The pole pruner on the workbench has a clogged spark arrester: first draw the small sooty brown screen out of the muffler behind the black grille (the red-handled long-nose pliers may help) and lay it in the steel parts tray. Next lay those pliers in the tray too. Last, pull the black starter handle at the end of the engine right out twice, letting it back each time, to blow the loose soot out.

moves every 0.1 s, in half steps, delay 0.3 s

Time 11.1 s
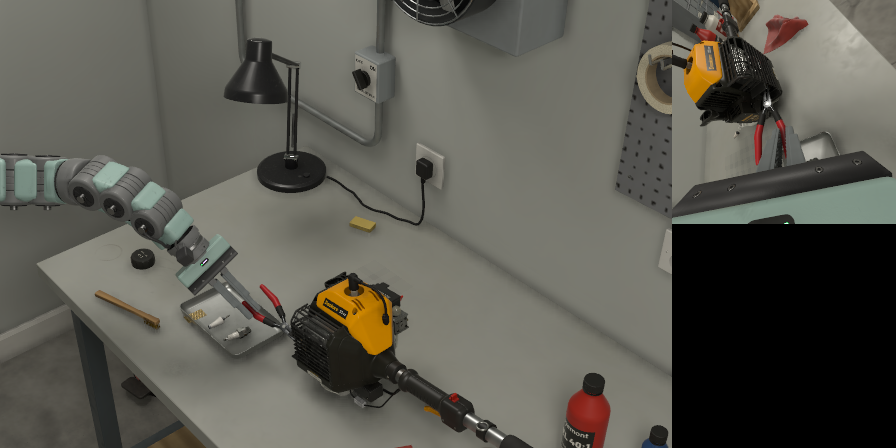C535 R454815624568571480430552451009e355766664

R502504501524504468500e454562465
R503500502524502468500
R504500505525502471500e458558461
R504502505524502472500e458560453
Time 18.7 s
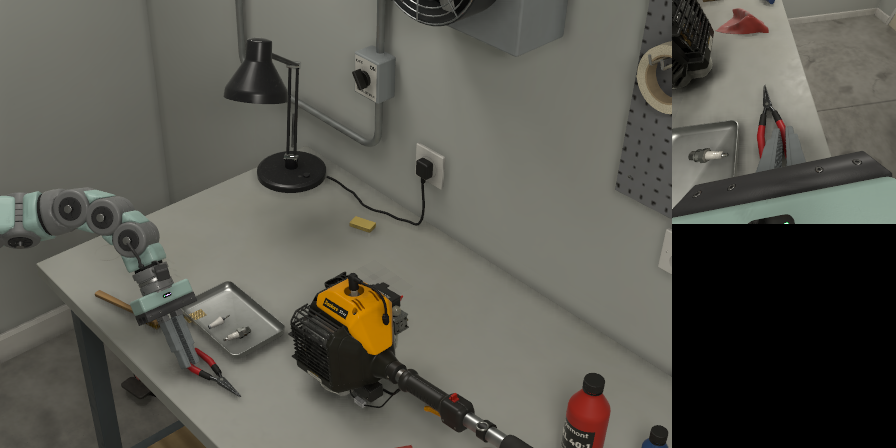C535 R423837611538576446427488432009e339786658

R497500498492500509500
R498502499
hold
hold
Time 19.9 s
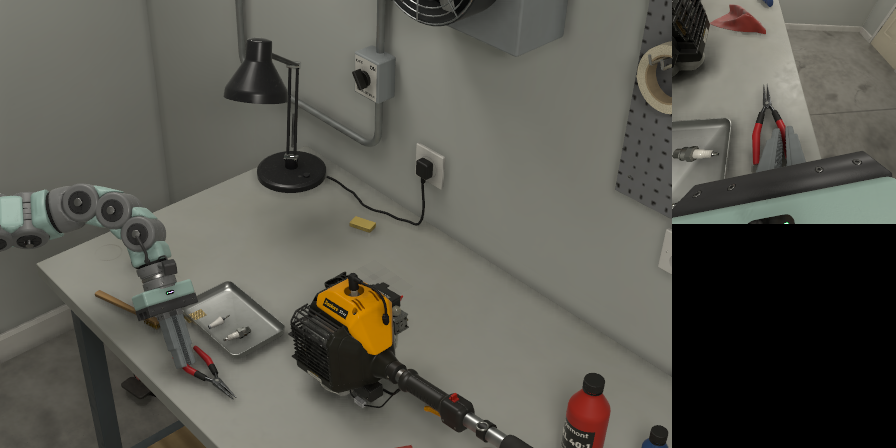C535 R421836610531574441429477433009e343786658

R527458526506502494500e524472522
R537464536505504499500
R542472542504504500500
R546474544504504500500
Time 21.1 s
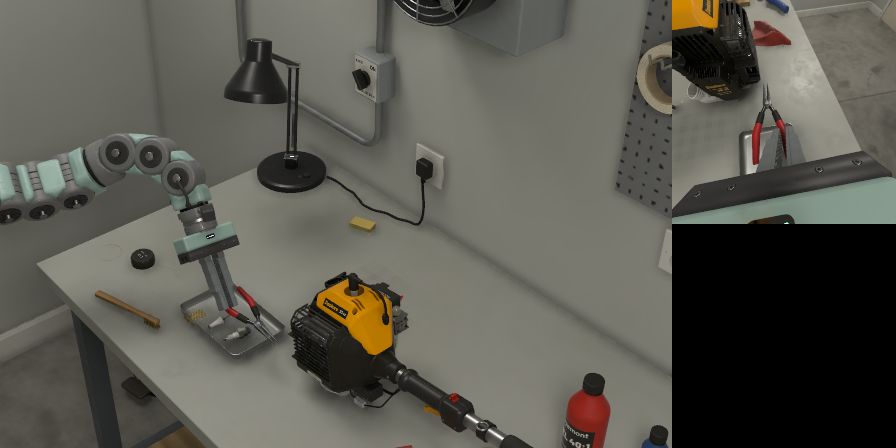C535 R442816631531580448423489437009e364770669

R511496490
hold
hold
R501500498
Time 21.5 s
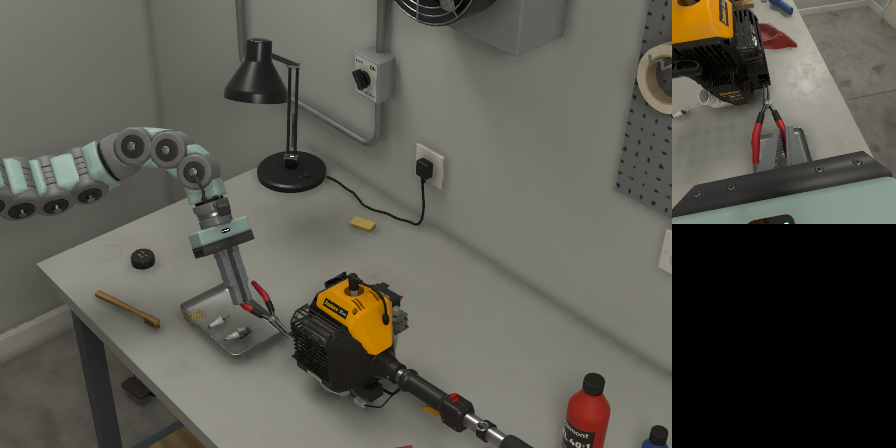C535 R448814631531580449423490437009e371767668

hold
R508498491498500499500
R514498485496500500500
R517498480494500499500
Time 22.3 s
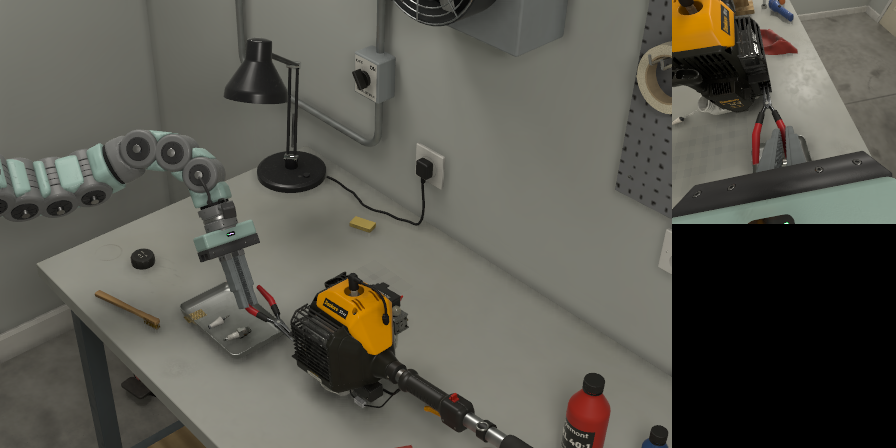C535 R450814627531579447423488438009e373767666

R504502493513502482500
R499506497519502476500
R503504499524502472500
R498508499524502472500
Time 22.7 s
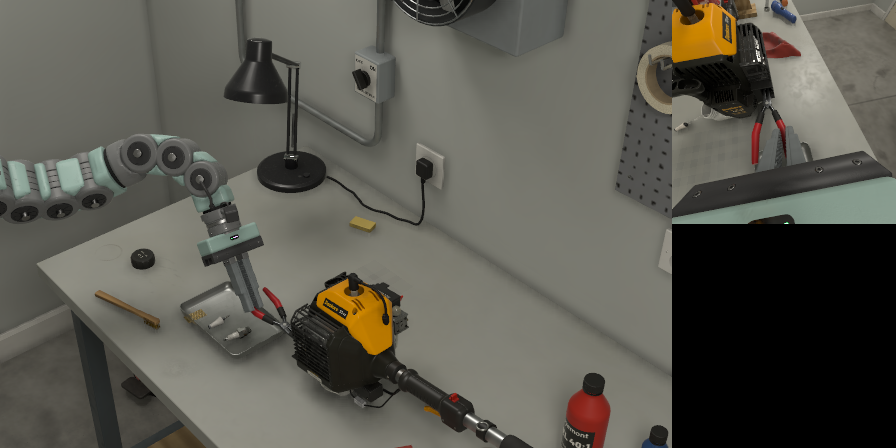C535 R453814625534578448423491437009e374767664

R501504498523504470500e451516496
R501506503523504470500
R503502499523502470500
R501504498525502471500
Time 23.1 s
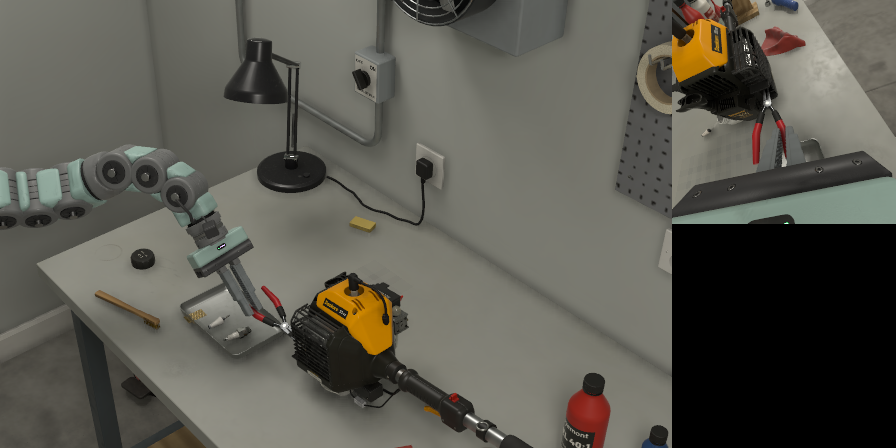C535 R453815624550578462423519439009e365771661

R502506501525502471500
R503506502526504469500
R506502501524504468500
R503504502523502470500
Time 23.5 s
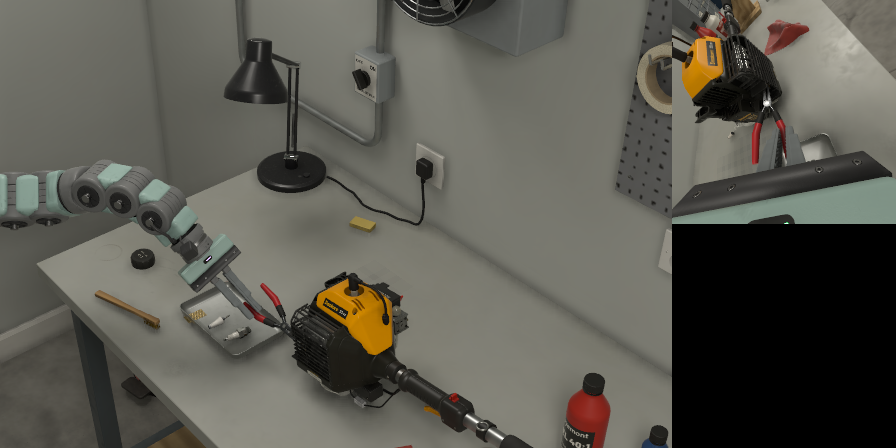C535 R454816624565572475429546447009e355774660

R503502502525502471500
R503502502524502472500
R505502503522502471500e469534481
R505502503521502473500
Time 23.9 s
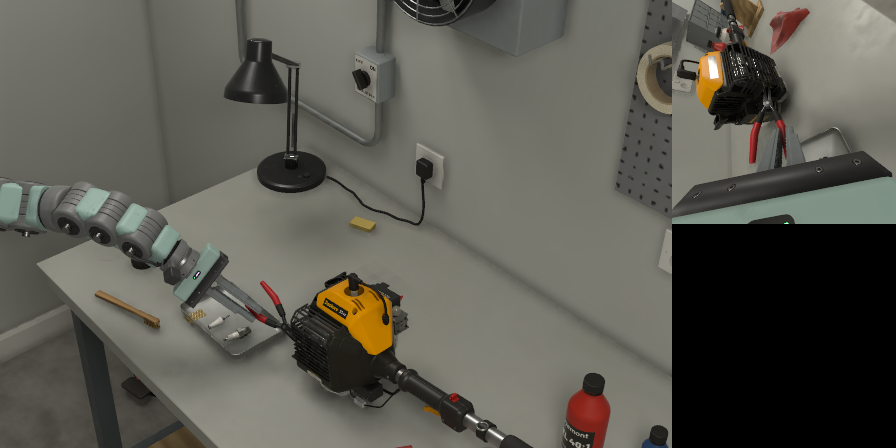C535 R455817625579559485441569459009e346778658

R503502502522502476500
R502500504518502478500
R502500504516500482500
R502500504514500485500
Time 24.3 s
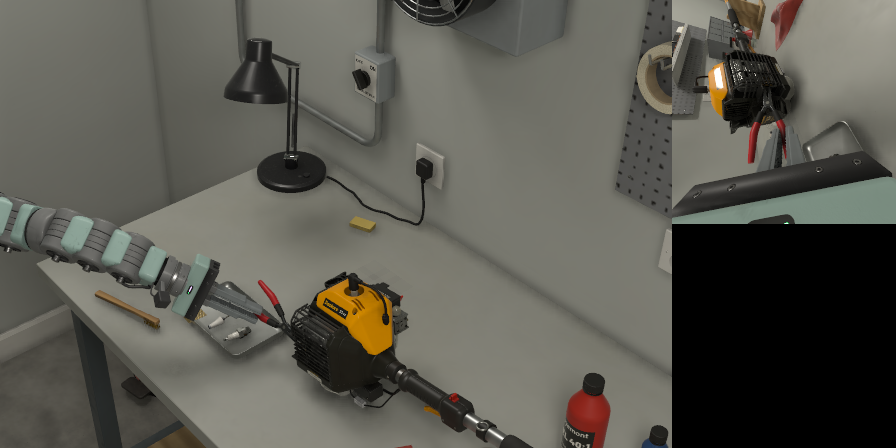C535 R455818625589546491454584472009e339785654

R502500504514500485500
R502500504513500487500
R499500502512498488500
hold
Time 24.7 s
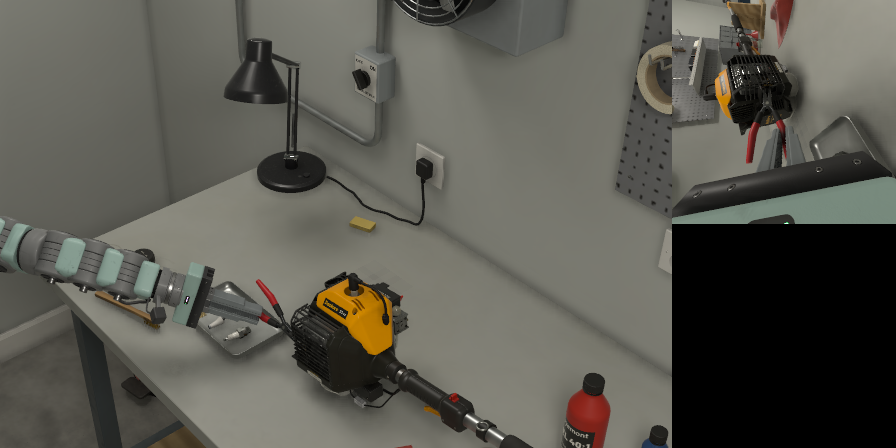C535 R456818625594533495467593484009e334792647

R499502502
hold
hold
hold
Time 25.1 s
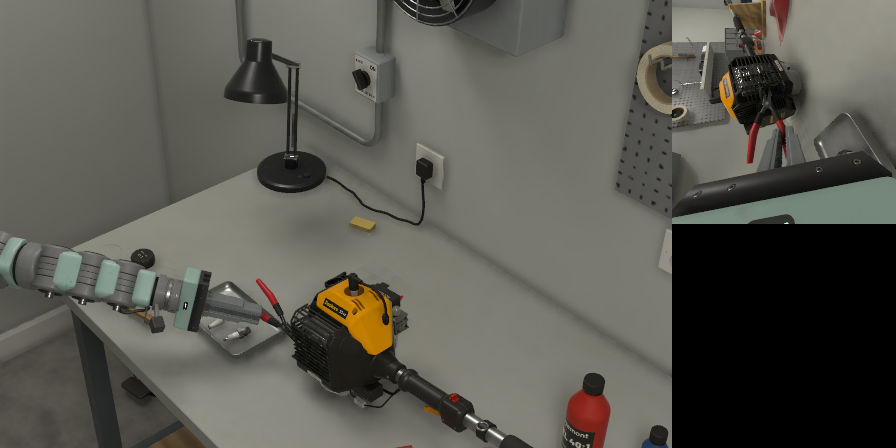C535 R456818626596526497473596490009e331797641

hold
R498502503
hold
hold
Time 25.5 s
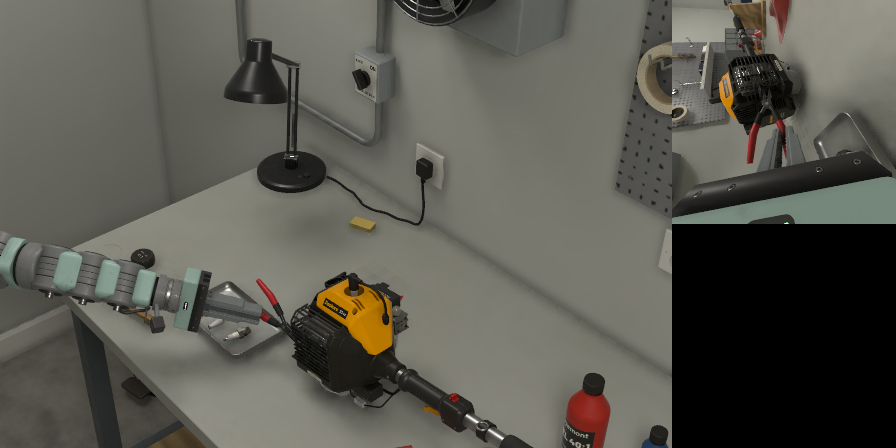C535 R456818626596526497473596490009e331797641

R502498501
hold
hold
R502500501502500497500
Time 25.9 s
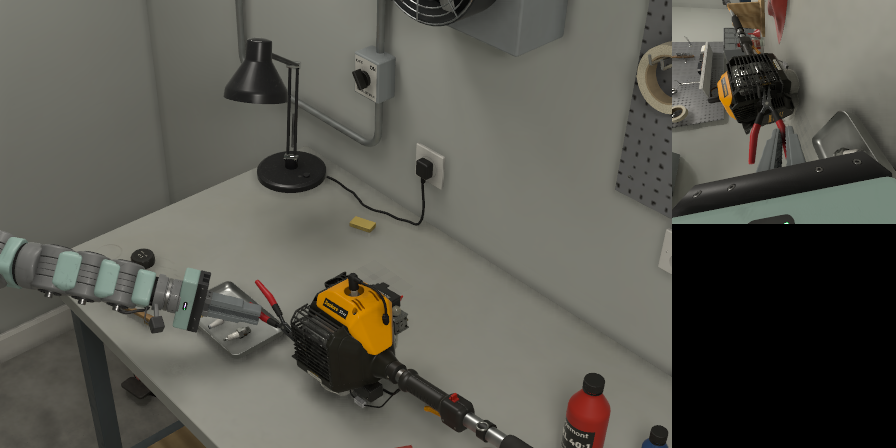C535 R456819626596527497473596490009e331797642

R501500503504500493500
R500500504504500493500
R498498503505500496500
R499498502504498498500
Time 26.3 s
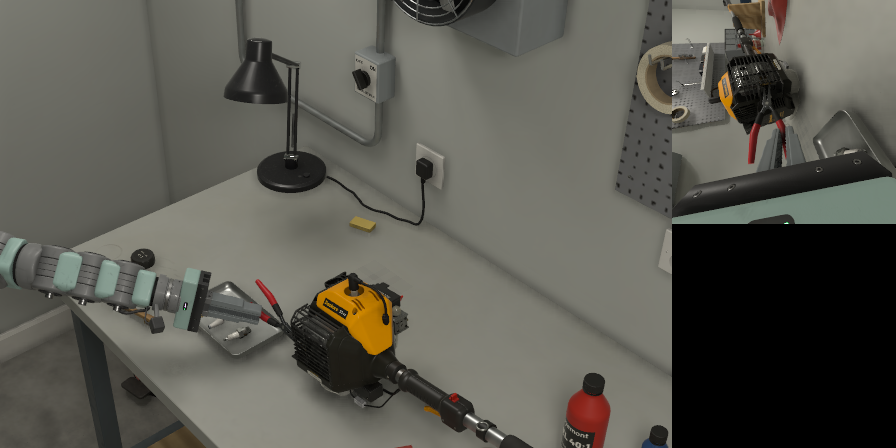C535 R456818626597526497474596491009e330797641

R497500501
hold
hold
hold
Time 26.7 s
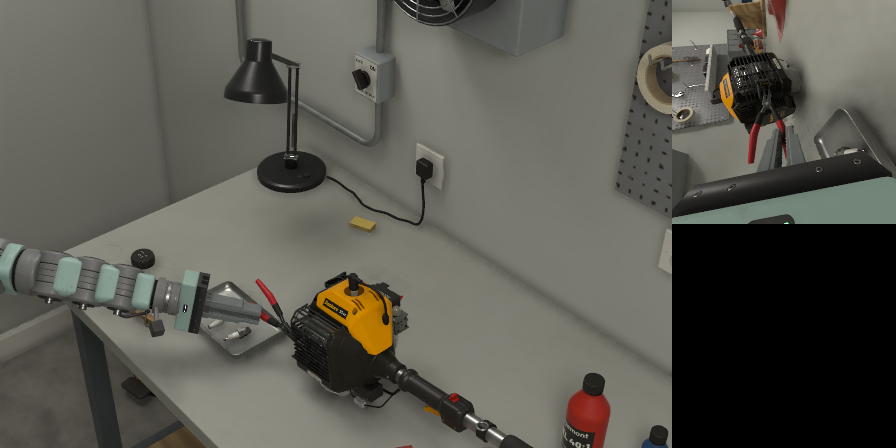C535 R456819627597523497477597493009e329799639

hold
R501496498
hold
hold
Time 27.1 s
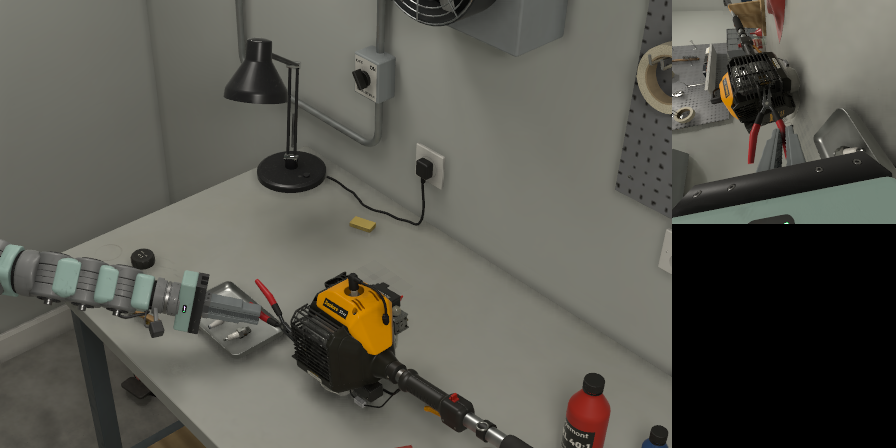C535 R456819627597523498477597493009e329799638

hold
R500498500490500508500
R499498497482500517500
R500496496479498523500
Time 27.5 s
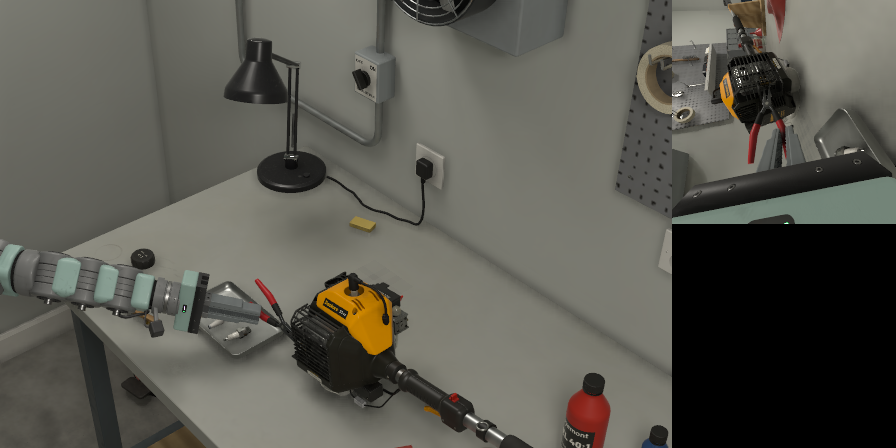C535 R456819627597523498477597493009e329799638

R500498493479498523500e536454552
R502496492483498520500
R501498494486500515500
R502498497492500509500
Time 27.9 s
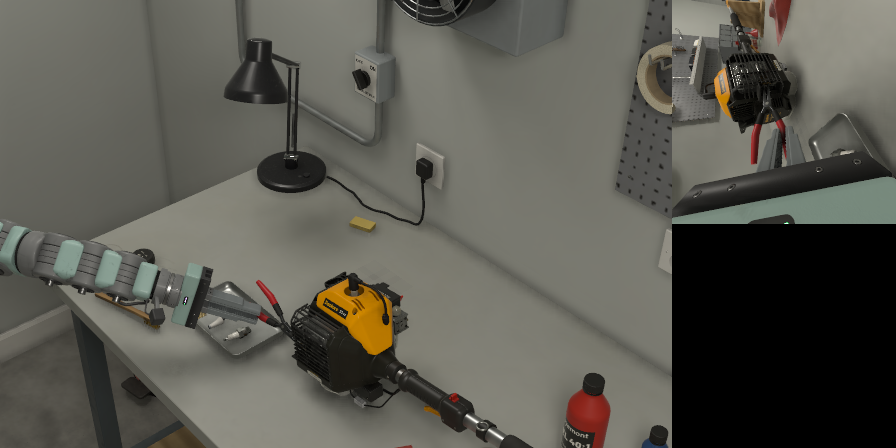C535 R455818626594535495465592482009e333793646

R501502498
hold
hold
hold
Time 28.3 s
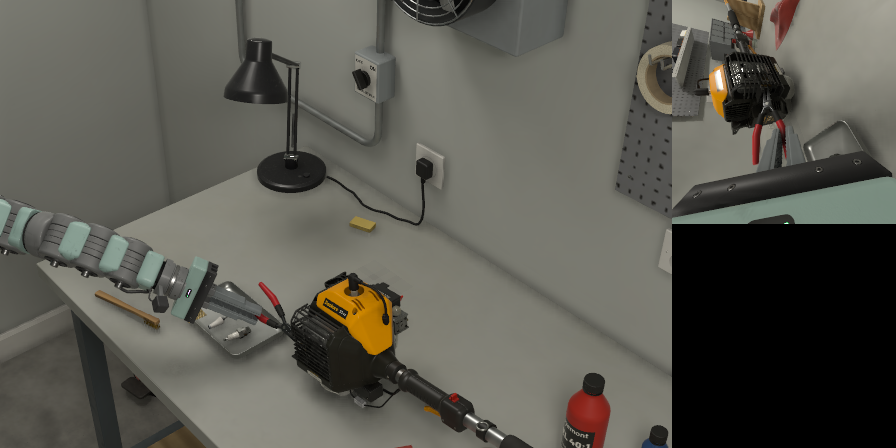C535 R455818625590544492456586474009e338786653

R503498502509500489500
R505500503518502478500
R503502502520502475500
R503498502519500476500
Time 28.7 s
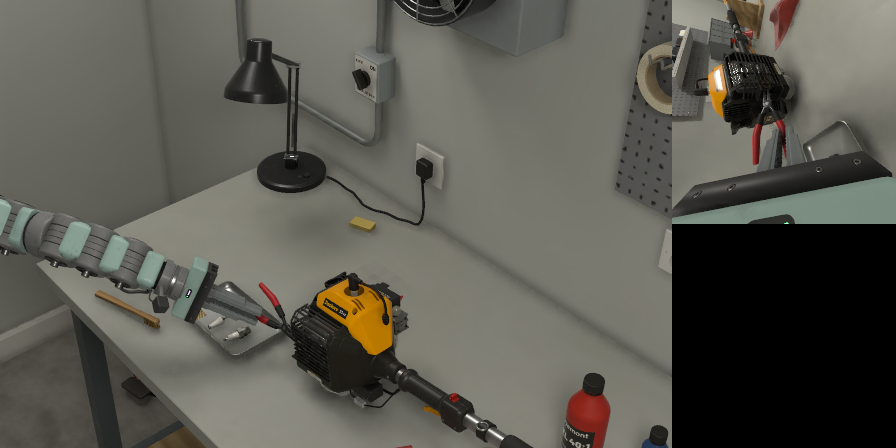C535 R455818625590543493457587475009e338786653

R503496502519500481500
R503498502518500483500
R501498503514500485500
R500498500511500486500
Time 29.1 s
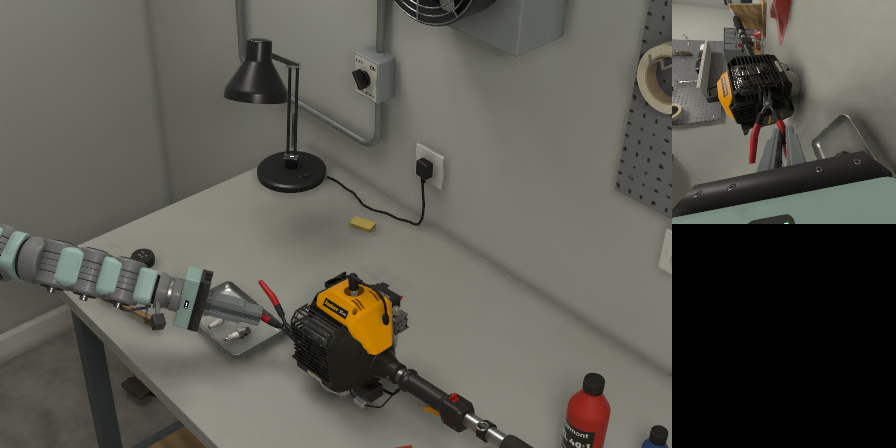C535 R456819626596527496472595488009e332795644

R500498504509500489500
R497500505507498492500
hold
hold
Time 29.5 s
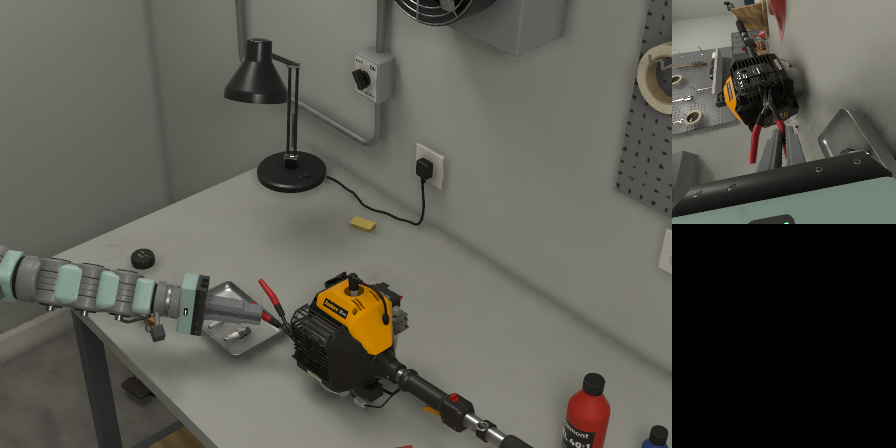C535 R457818626598518497482598497009e329800635

R498502503500500500500
hold
hold
R497500505
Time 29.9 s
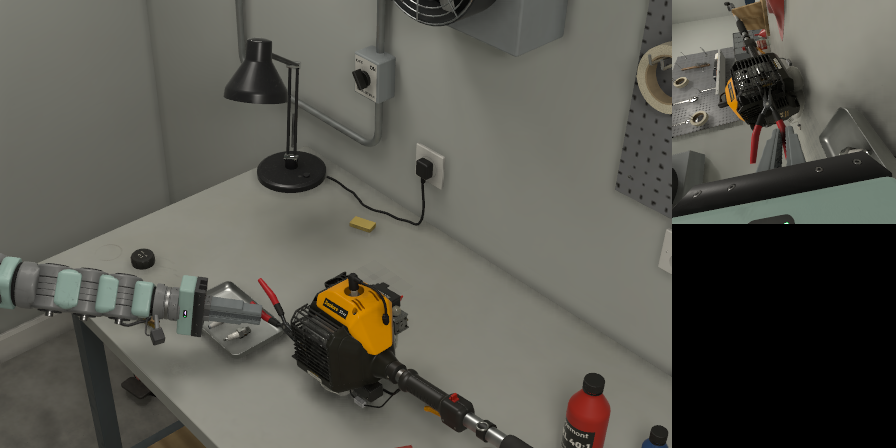C535 R456818626599515498485599500009e328801632

R496500507501500498500
hold
hold
hold
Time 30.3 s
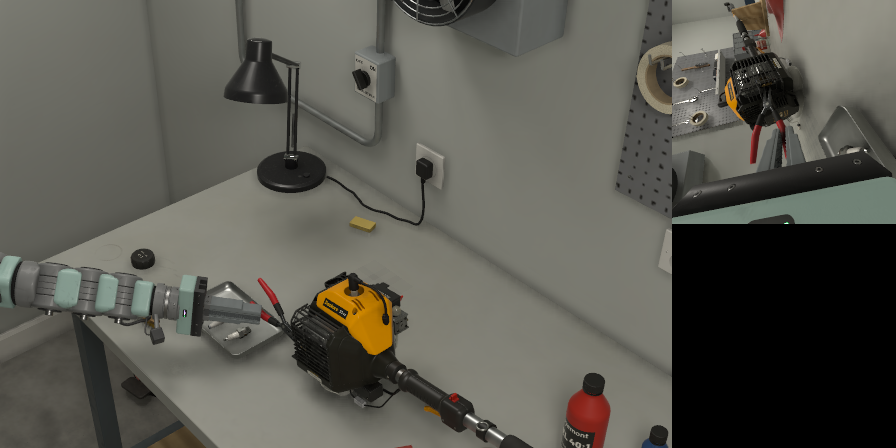C535 R456818627599515497485599500009e328801632

hold
R499500502492498509500
R497500501481496519500
R498496496478496524500
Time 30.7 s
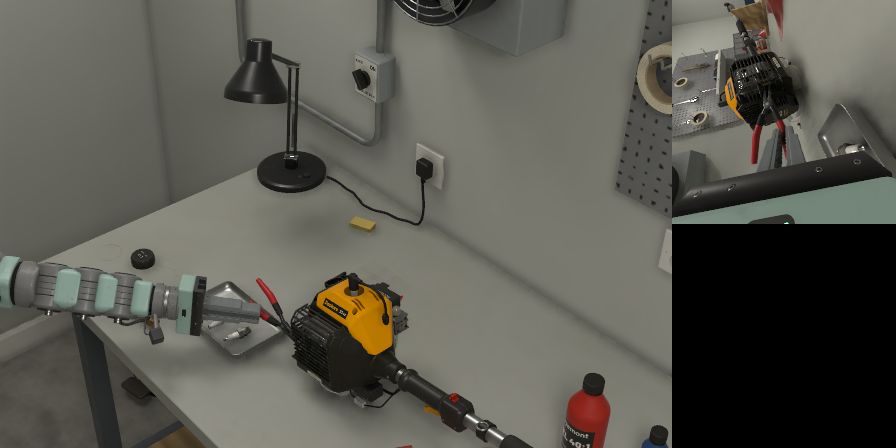C535 R456819627599514497486599501009e328802632

R495494492477498526500
R497494493478498524500
R499498495482498522500
R500498493488500512500
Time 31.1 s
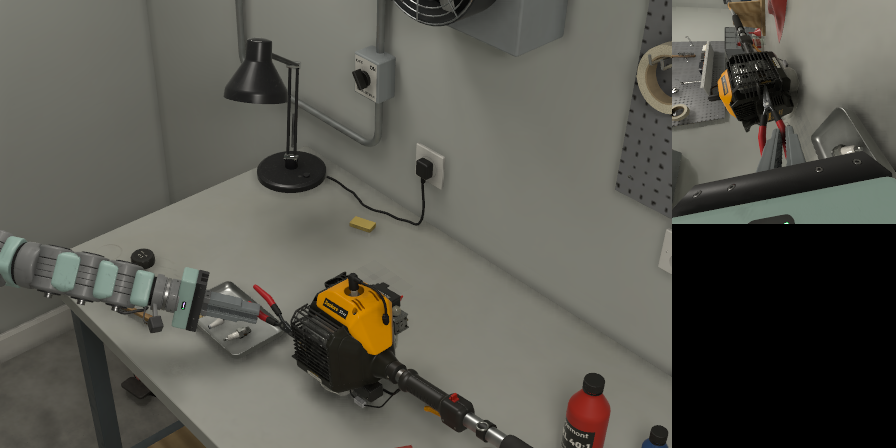C535 R455819627597526497474596490009e330797643

hold
R499500502500500500500
hold
R500498500
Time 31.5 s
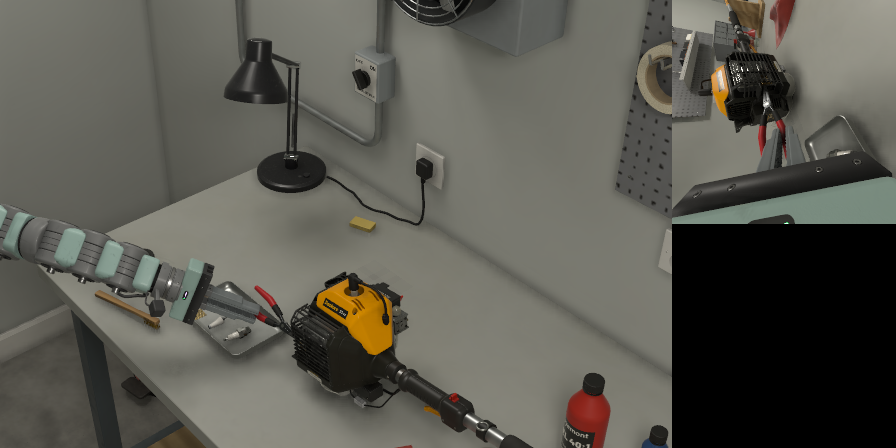C535 R454818626592539494460589478009e335789652

R496500502495500504500
R494500506492500509500
R492498509486500515500
R490498508482498522500
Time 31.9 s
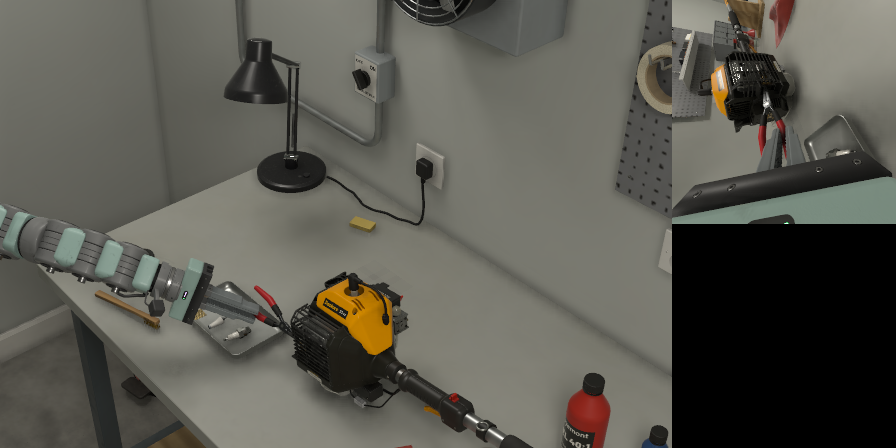C535 R454818626592540494460589477009e335788652

R492496502477498526500
R496494495476498528500
R498494496476498528500
R498492496476498528500
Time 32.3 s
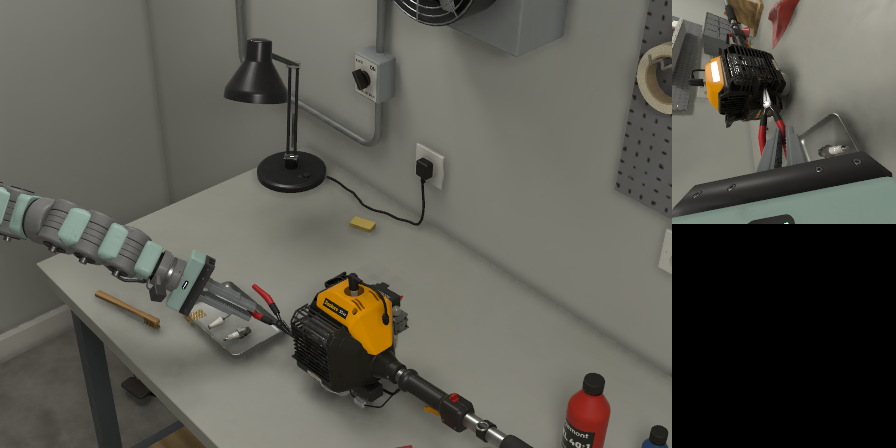C535 R452818628587549491451582469009e338782659

R498494499475498529500
R499492497476498528500
R497494498476496528500e537482508
R498492496476496528500
